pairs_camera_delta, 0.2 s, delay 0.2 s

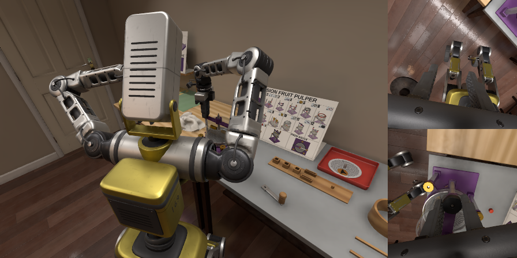R 58 -75 931, 10 84 54, 44 -52 73, 29. L -200 -35 801, 10 84 54, 93 11 -35, 48. Base. Camera 704, -10 -84 -54

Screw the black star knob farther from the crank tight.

R: position x=+0 y=+0 z=+0 rotation rx=-0.3 ry=-2.7 rz=-1.7 grip=+15 | L: position x=+0 y=+0 z=+0 | base forward=+0 left=+0 turn_left=+0.0
